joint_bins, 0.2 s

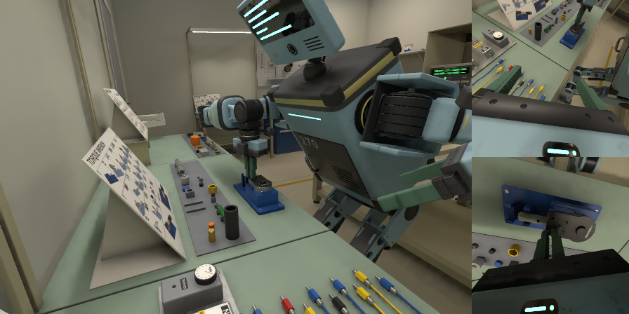R joints 117 21 -83 126 -90 98 -99, 347 -42 84, 0 -1 -100, -41 91 -1, 7. L joints 135 127 -88 128 140 -78 -64, 274 405 195, 34 -75 -58, -91 -41 0, 110. Torso joints 329. Base. Camera 631 651 368, -31 -91 -28, -94 34 -6

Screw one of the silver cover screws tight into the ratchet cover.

127 129 129 128 129 129 197 0 128 128 128 128 128 128 128 255 128 128 128 128
